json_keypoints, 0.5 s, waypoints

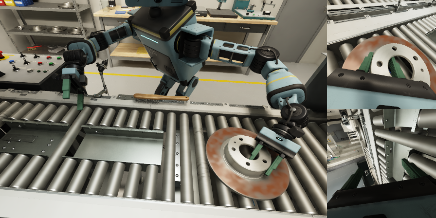R 683 191 1013, 44 76 -47, -23 -41 -88, 110. L 314 790 931, 83 4 -56, 5 -100 -1, 47. Camera 723 757 1402, -50 -55 -68, -76 65 3
{"right": {"points": [630.2, 99.0, 1069.2, 698.6, 217.1, 1070.5, 668.0, 164.4, 955.6]}, "left": {"points": [214.7, 784.8, 998.0, 315.5, 756.5, 930.6, 312.5, 822.9, 931.0]}}

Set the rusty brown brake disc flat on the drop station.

{"right": {"points": [630.7, 96.9, 1069.2, 699.1, 215.0, 1070.6, 668.4, 162.6, 955.6]}, "left": {"points": [274.3, 725.3, 1000.4, 376.3, 702.9, 934.8, 373.0, 759.5, 934.9]}}
